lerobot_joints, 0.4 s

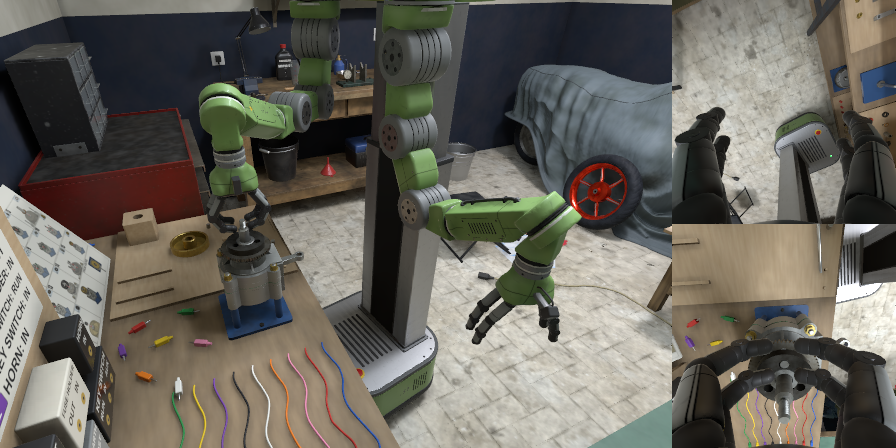R joints -39 14 69 30 121 146 -8, 475 124 204, 0 0 -100, -98 20 0, 20, tips 18 -18 131, 18 18 131, -18 18 131, -18 -18 131. L joints 85 1 17 100 75 -164 138, 114 573 70, 0 0 -100, 85 -53 0, 126, tips 18 74 147, 18 -74 147, -18 -74 147, -18 74 147. Torso joints 719. Base. Camera 693 832 645, -47 -71 -52, -83 55 -1
{"right_j1.pos": -39.0, "right_j2.pos": 13.6, "right_j3.pos": 68.6, "right_j4.pos": 29.8, "right_j5.pos": 121.4, "right_j6.pos": 146.3, "right_j7.pos": -8.1, "right_grip.pos": 16, "right_thumb_x.pos": 18.5, "right_thumb_y.pos": -18.3, "right_thumb_z.pos": 130.7, "right_index_x.pos": 18.4, "right_index_y.pos": 18.0, "right_index_z.pos": 130.6, "right_middle_x.pos": -18.4, "right_middle_y.pos": 18.4, "right_middle_z.pos": 130.9, "right_ring_x.pos": -18.4, "right_ring_y.pos": -18.5, "right_ring_z.pos": 130.7, "left_j1.pos": 85.1, "left_j2.pos": 0.7, "left_j3.pos": 17.4, "left_j4.pos": 100.3, "left_j5.pos": 74.7, "left_j6.pos": -164.2, "left_j7.pos": 137.8, "left_grip.pos": 100, "left_thumb_x.pos": 18.4, "left_thumb_y.pos": 74.0, "left_thumb_z.pos": 146.6, "left_index_x.pos": 18.4, "left_index_y.pos": -74.1, "left_index_z.pos": 146.5, "left_middle_x.pos": -18.4, "left_middle_y.pos": -74.1, "left_middle_z.pos": 146.5, "left_ring_x.pos": -18.4, "left_ring_y.pos": 74.1, "left_ring_z.pos": 146.5, "t1.pos": 719.5, "forward.pos": 0.0, "left.pos": 0.0, "turn_left.pos": 0.0}

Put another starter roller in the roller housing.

{"right_j1.pos": -38.8, "right_j2.pos": 12.2, "right_j3.pos": 71.1, "right_j4.pos": 28.9, "right_j5.pos": 120.7, "right_j6.pos": 147.0, "right_j7.pos": -10.8, "right_grip.pos": 16, "right_thumb_x.pos": 18.5, "right_thumb_y.pos": -18.7, "right_thumb_z.pos": 130.7, "right_index_x.pos": 18.4, "right_index_y.pos": 18.6, "right_index_z.pos": 130.5, "right_middle_x.pos": -18.4, "right_middle_y.pos": 18.9, "right_middle_z.pos": 130.9, "right_ring_x.pos": -18.4, "right_ring_y.pos": -18.9, "right_ring_z.pos": 130.9, "left_j1.pos": 85.1, "left_j2.pos": 0.7, "left_j3.pos": 17.4, "left_j4.pos": 100.3, "left_j5.pos": 74.7, "left_j6.pos": -164.2, "left_j7.pos": 137.8, "left_grip.pos": 100, "left_thumb_x.pos": 18.4, "left_thumb_y.pos": 74.0, "left_thumb_z.pos": 146.6, "left_index_x.pos": 18.4, "left_index_y.pos": -74.1, "left_index_z.pos": 146.5, "left_middle_x.pos": -18.4, "left_middle_y.pos": -74.1, "left_middle_z.pos": 146.5, "left_ring_x.pos": -18.4, "left_ring_y.pos": 74.1, "left_ring_z.pos": 146.5, "t1.pos": 719.5, "forward.pos": -0.1, "left.pos": 0.0, "turn_left.pos": 0.0}
